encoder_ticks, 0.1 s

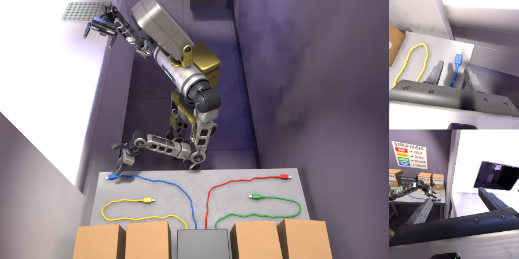R joints -5 43 66 124 -56 86 -47, 297 -349 417, 65 76 -7, 72 -59 37, 110. L joints 14 13 -26 115 -1 -83 0, 495 139 82, 67 -1 -74, -37 -87 -32, 50. Torso joints 483. Base. Camera 492 794 1272, -30 -45 -84, -84 54 1
1992,2533,2804,3462,1412,3026,1513,110,2204,2193,1752,3354,2031,1099,2043,50,483,0,0,2048

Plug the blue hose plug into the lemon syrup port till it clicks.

1992,2533,2804,3462,1413,3026,1513,110,2261,2166,1770,3288,2098,1028,2019,50,483,0,0,2048
